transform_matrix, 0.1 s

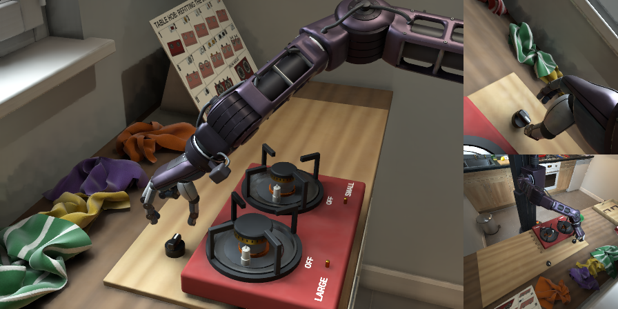R 651 -158 83, 0 0 -100, 99 -15 0, 47, tips 13 9 105, 20 69 105, 6 69 105, -9 34 55, -18 33 50. Base. Camera 559 531 586, 0 -87 -49, -100 0 0
matrix: 0.153 0.988 0.002 0.651 0.988 -0.153 0.003 -0.158 0.003 0.001 -1.000 0.083; gripper: 0.047; thumb: 0.013 0.009 0.105; index: 0.020 0.069 0.105; middle: 0.006 0.069 0.105; ring: -0.009 0.034 0.055; little: -0.018 0.033 0.050
base: 0.000 0.000 0.000

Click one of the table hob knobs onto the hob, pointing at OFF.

matrix: 0.331 0.944 0.001 0.651 0.944 -0.331 0.004 -0.158 0.004 0.000 -1.000 0.084; index: 0.019 0.069 0.105
